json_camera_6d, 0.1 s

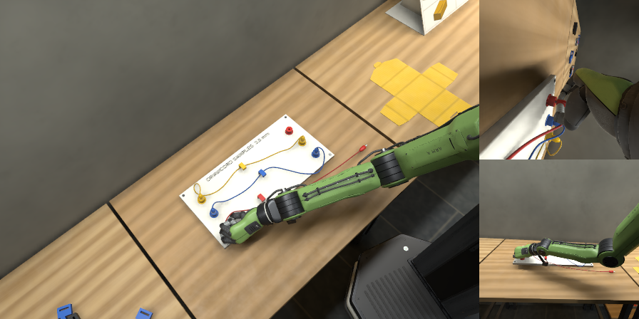R -47 193 1129, -69 -10 72, -52 76 -39, 1, tips 15 35 105, 18 58 109, 7 45 63, -10 43 56. Base. Camera 1104, -6 -50 -86
{"arm": {"position": [-0.047, 0.193, 1.129], "rotation": [0.508, 0.641, 0.575, -0.518, 0.761, -0.390], "gripper": 0.001, "thumb": [0.015, 0.035, 0.105], "index": [0.018, 0.058, 0.109], "middle": [0.007, 0.045, 0.063], "ring": [-0.010, 0.043, 0.056]}, "base": [0.000, 0.000, 0.000]}

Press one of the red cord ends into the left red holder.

{"arm": {"position": [-0.046, 0.194, 1.136], "rotation": [0.513, 0.638, 0.574, -0.522, 0.763, -0.382], "gripper": 0.000, "thumb": [0.019, 0.046, 0.100], "index": [0.021, 0.045, 0.101], "middle": [0.007, 0.045, 0.063], "ring": [-0.010, 0.043, 0.056]}, "base": [0.000, 0.000, 0.000]}
